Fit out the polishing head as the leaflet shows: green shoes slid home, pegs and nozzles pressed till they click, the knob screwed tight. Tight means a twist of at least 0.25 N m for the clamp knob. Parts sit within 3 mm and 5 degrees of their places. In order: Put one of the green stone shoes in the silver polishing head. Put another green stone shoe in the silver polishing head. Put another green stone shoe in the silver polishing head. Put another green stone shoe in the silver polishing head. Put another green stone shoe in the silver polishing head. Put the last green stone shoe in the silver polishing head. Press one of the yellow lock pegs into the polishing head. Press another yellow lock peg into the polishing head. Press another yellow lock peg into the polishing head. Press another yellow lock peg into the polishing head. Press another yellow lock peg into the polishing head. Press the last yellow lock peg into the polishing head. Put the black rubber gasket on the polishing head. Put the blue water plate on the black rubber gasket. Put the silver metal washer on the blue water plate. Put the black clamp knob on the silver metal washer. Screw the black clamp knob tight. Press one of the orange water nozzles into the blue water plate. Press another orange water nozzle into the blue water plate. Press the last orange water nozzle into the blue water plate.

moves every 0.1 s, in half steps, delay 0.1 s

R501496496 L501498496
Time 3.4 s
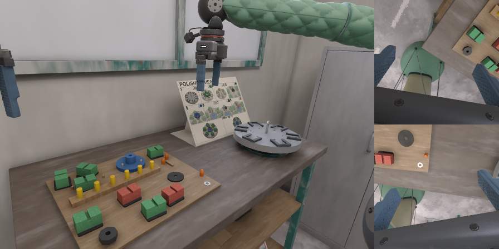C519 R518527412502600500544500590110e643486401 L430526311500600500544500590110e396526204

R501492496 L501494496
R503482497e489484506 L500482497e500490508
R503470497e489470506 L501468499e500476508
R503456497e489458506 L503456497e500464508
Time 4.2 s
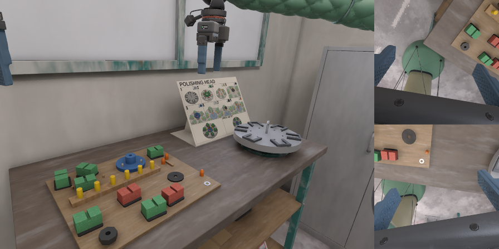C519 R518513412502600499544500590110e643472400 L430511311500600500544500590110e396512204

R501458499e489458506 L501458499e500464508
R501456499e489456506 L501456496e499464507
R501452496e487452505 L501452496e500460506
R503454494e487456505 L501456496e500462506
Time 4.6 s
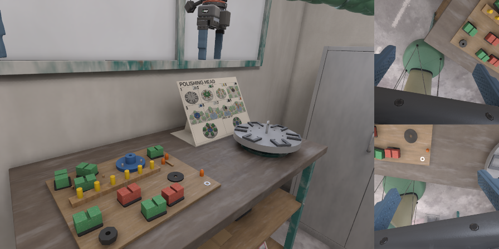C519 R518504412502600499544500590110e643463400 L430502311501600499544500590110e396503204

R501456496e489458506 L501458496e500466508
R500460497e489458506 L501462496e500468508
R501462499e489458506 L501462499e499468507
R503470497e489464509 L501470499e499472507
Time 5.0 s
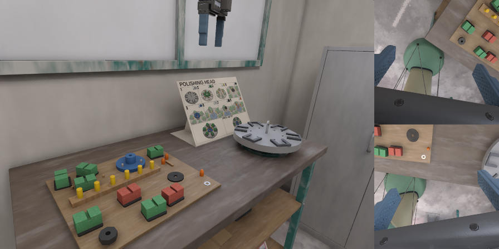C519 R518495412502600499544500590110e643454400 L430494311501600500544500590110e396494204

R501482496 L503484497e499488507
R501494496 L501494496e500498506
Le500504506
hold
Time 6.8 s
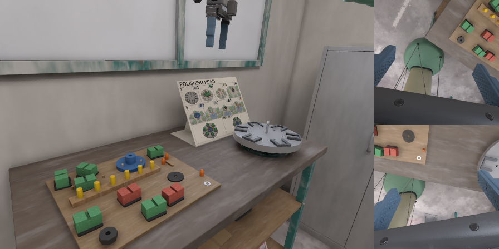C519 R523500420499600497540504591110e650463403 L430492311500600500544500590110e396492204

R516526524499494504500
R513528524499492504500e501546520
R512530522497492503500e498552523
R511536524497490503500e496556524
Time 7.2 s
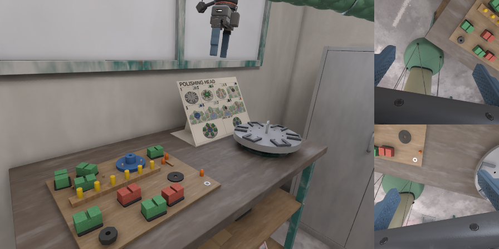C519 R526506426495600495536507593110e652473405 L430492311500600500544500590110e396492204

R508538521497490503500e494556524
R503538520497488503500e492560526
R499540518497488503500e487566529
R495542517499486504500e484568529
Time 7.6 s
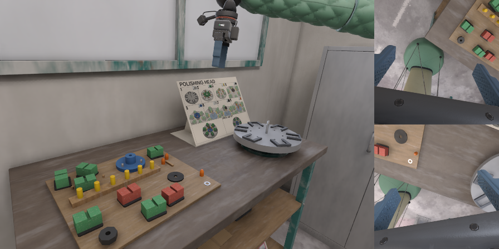C519 R527516432493599491528510596110e653483409 L430492311501600500544500590110e396492204

R491544516499486504500e477570530
R486544512497484503500e473572532
R482542508499484501500e467568532
R478542506500482503500e463564531
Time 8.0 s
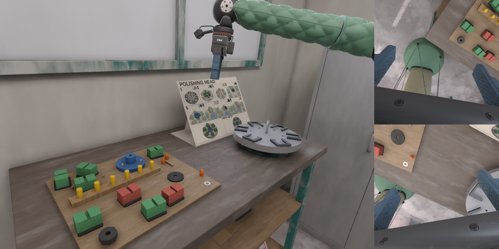C519 R525526435492599488516513598110e650496413 L430492311501600500544500590110e396492204

R472544504500482503500e460564531
R468542502500480503500e454560531
R465538500501480501500e453552530
R463534498501480501500e448546528
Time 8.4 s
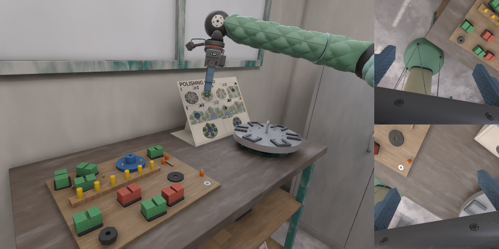C519 R518536437492599487501514599110e643506418 L430492311501600500544500590110e396492204

R460530495501480501500e448544526
R460528493504480501500e446542526
R457528490504478501500e444540524
R457524490503480500500e443530523 Le500502508
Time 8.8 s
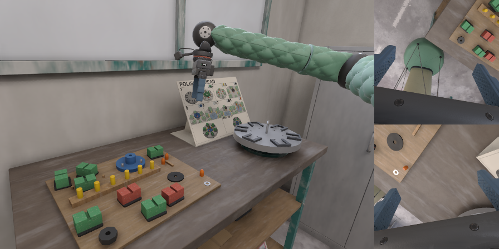C519 R509544437493599487485512598110e634513423 L430492311500600500544500590110e396492204

R454520490504480498500e440526523 Le500504508
R453516489506478500500e438524524
R452516487506478500500e438522522
R454512487507480498500e440514520
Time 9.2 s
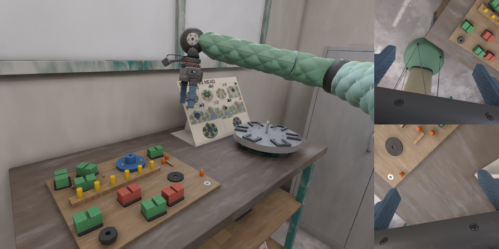C519 R499549435496599489470509595110e624517426 L430492311500600500544500590110e396492204

R460508487507482498500e445506517
R461504488507482498500e447502516
R464502488506482500500e449504513
R469502490506484500500e454502511
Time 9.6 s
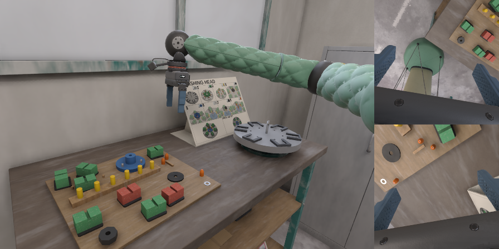C519 R490551433498600493457505590110e614518429 L430492311500600500544500590110e396491204

R471502489507486498500e454498511
R473498491507488498500e459502508
R476496491506490500500e459500508
R481498491504490498500e463498507
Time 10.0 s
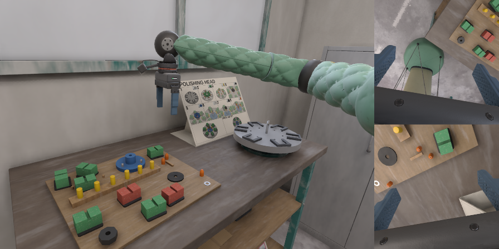C519 R483552432500600498448502585110e608517430 L430492311501600500544500590110e396491204

R483496492504492498500e466498507
R484494493504492498500e472496506
R489494495503494500500
R494496495503496500500
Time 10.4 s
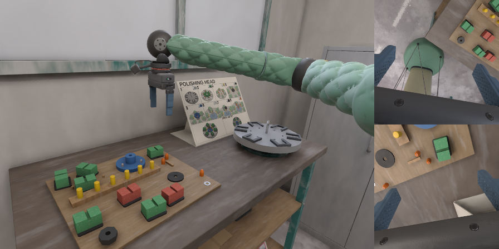C519 R479552431501600501442500582110e604515431 L430492311501600500544500590110e396491204

R497498494
R498496496
hold
hold
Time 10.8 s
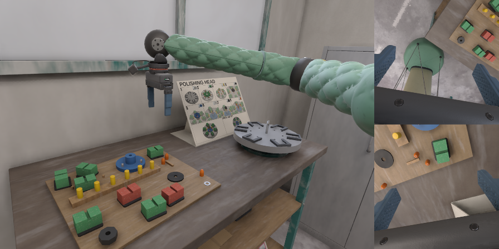C519 R478552430501600501441499581110e603515431 L430492311501600500544500590110e396491204

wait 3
R503494494
R503492494
hold
hold
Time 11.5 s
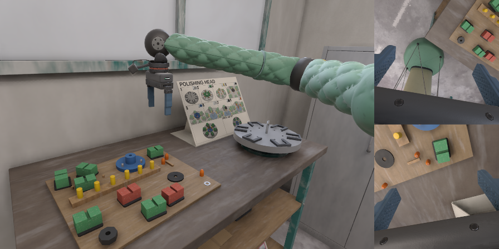C519 R478552430501600501441499581110e603515431 L430492311501600500544500590110e396491204

R497512497500500500460 L503484497e504478501
R496534499500500500460 L503470497e510448490
R493566502500500500460 L503450494e517422485
R490594505500500500460 L503436494e524408484
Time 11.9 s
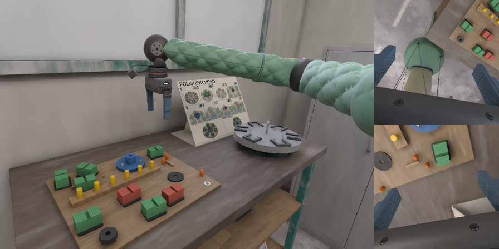C519 R477560431501600501441500581087e603517431 L430486311500600499544500590110e398480200

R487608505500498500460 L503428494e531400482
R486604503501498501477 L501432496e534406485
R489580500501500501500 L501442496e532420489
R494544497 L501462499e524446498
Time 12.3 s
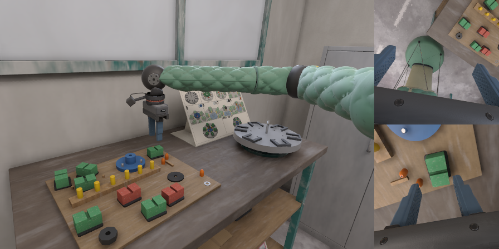C519 R474582432501600501441500581045e600522431 L430473311501600499544500590110e405459195

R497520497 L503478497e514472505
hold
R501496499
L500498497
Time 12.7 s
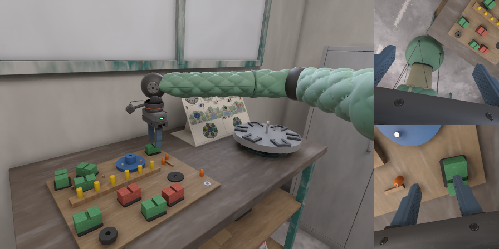C519 R474585432501600501441500581045e600523431 L430470311501600499544500590110e408454194

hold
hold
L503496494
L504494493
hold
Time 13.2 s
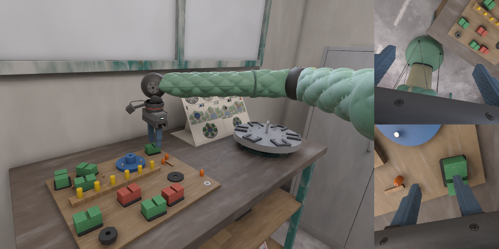C519 R474585432501600501441499581045e600523431 L430470311501600500544500590110e408454194

hold
hold
R495500511500502500500
R488506524500504500500
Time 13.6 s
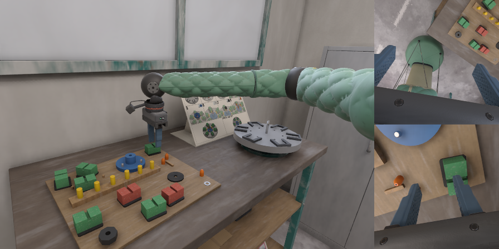C519 R473586433501600501441500581045e599523432 L431470311500600500544500590110e408454194

R487518529500504500500
R489526526
R493530516
R497528503
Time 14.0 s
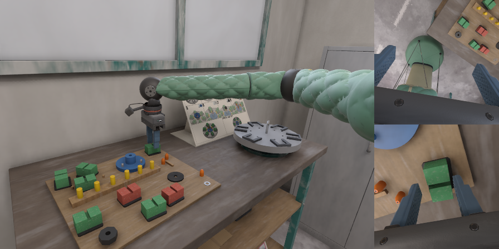C519 R471592439501600501443500582045e597525432 L430470311501600499544500590110e408454194

R501514496
R501502496
hold
R500496497500502500474
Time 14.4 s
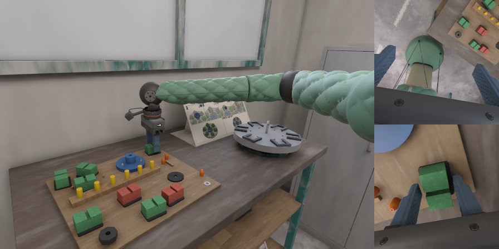C519 R471594439501600501443500582045e596526432 L431470311500600500544500590110e408454193

hold
hold
hold
hold
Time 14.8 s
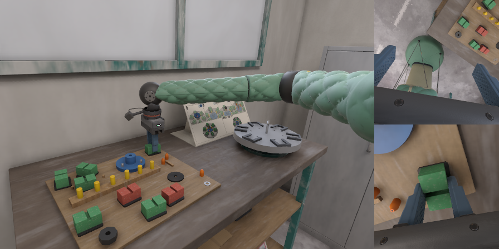C519 R471594439501600501443500582031e596526432 L431470311501600500544500590110e408454194

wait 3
R503478500
R508460500
R533438506e520478499
R561428514500498500500
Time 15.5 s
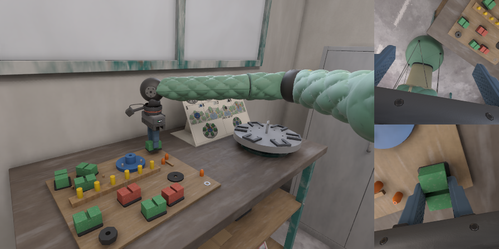C519 R474587440501600501443500582031e600523432 L430470311501600499544500590110e408454194

R593438521
R614458528500498500500
R620468531500498500500
R618470529500498500500
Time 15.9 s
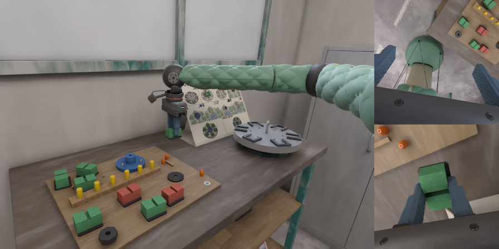C519 R497577446500600501442499581031e622518427 L431470311500600500544500590110e408454193

R621468532499496499500
R621466532
R618466532501498499500
R621466532501498499500
